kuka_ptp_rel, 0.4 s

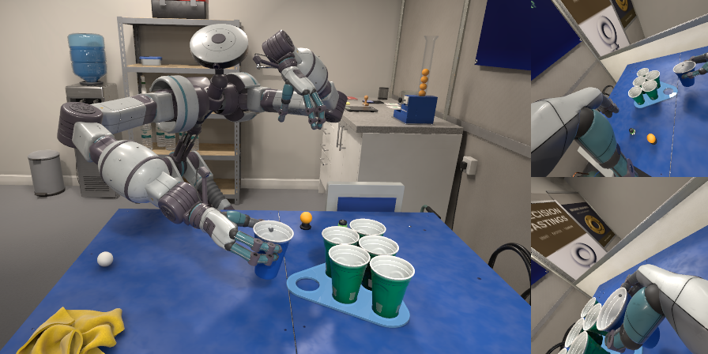R joints -48 111 65 83 119 4 60, 947 -493 146, 62 74 -27, 75 -65 -7, 75, tips 22 9 153, 30 106 154, 6 103 154. L joints 125 11 -58 101 54 -115 71, 717 -123 346, 0 0 -100, -100 0 0, 119, tips 21 14 152, 30 -130 154, 6 -130 154. Torso joints 281. Camera 1474 -1075 579, -65 69 -33, 72 69 2

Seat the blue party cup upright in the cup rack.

R: PTP_REL {A1 1.32, A2 8.01, A3 -9.42, A4 0.81, A5 12.61, A6 18.91, A7 -6.64}
R: GRIP(59.9)
L: PTP_REL {A1 0.06, A2 -0.12, A3 -0.03, A4 0.00, A5 -0.02, A6 -0.09, A7 0.07}
